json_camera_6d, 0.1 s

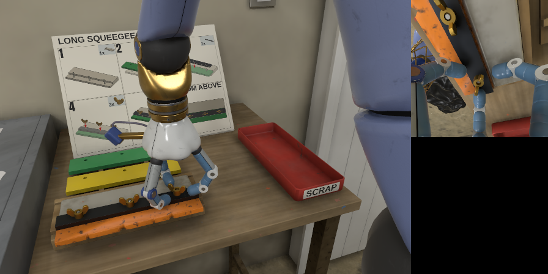R -51 99 526, 3 89 46, 52 -41 75, 39, tips 0 -28 132, 23 13 132, -24 14 133. Base. Camera 381, -2 -89 -46
{"arm": {"position": [-0.051, 0.099, 0.526], "rotation": [-0.852, -0.222, 0.474, 0.523, -0.407, 0.749], "gripper": 0.039, "thumb": [0.000, -0.028, 0.132], "index": [0.023, 0.013, 0.132], "middle": [-0.024, 0.014, 0.133]}, "base": [0.000, 0.000, 0.000]}

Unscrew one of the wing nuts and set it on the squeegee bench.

{"arm": {"position": [-0.051, 0.098, 0.526], "rotation": [-0.492, -0.391, 0.778, 0.870, -0.247, 0.426], "gripper": 0.039, "thumb": [0.000, -0.028, 0.132], "index": [0.023, 0.013, 0.132], "middle": [-0.024, 0.014, 0.132]}, "base": [0.000, 0.000, 0.000]}
